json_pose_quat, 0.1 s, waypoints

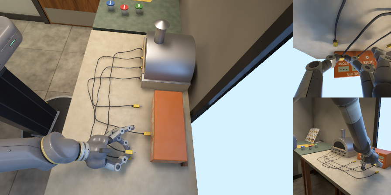R 658 -204 66, 70 19 -68, -17 98 10, 10, tips 0 -19 175, 30 96 176, 0 14 177, -30 96 176. Camera 699 -285 738, 1 46 -89, 99 15 9
{"arm": {"position": [0.658, -0.204, 0.066], "rotation": [0.390, -0.059, 0.916, 0.079], "gripper": 0.010, "thumb": [0.000, -0.019, 0.175], "index": [0.030, 0.096, 0.176], "middle": [0.000, 0.014, 0.177], "ring": [-0.030, 0.096, 0.176]}}

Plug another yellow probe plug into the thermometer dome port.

{"arm": {"position": [0.659, -0.189, 0.069], "rotation": [0.384, -0.059, 0.918, 0.079], "gripper": 0.000, "thumb": [0.000, -0.013, 0.173], "index": [0.030, 0.095, 0.176], "middle": [0.000, 0.006, 0.174], "ring": [-0.030, 0.095, 0.176]}}
